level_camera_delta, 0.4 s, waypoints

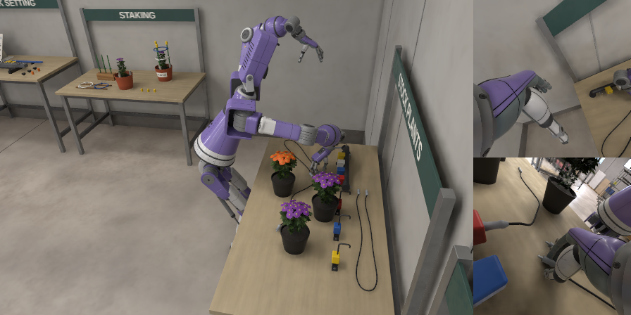R 395 1216 1700, 3 100 -4, -96 2 -30, 24, tips 15 27 124, 23 66 126, 6 67 125, -10 40 66. L 373 704 2050, 0 100 0, -100 0 4, 96, tips 15 12 123, 21 -106 124, 4 -106 125, -13 -107 122. Base. Camera 1231, -3 54 84, 100 5 0

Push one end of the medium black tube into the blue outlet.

R500502500499499500490t500505500i500494500m500496501r500500500 L500499500 B500500500
